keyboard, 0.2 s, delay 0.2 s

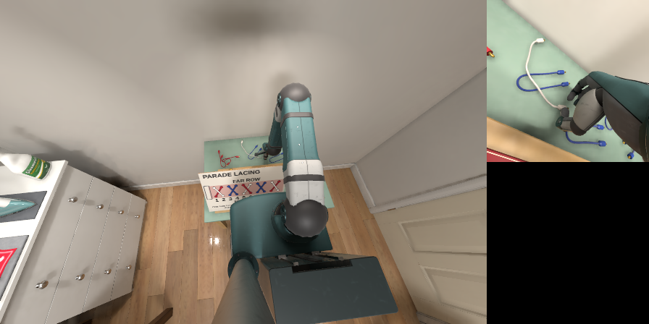R 140 940 527, -2 99 -14, 2 14 99, 10, tips 18 29 106, 18 65 108, 6 43 74. Base. Head -6 63. Camera 965, 0 89 45, 100 0 0

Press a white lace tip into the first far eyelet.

> a4 r1 s2 k5 e14 j5
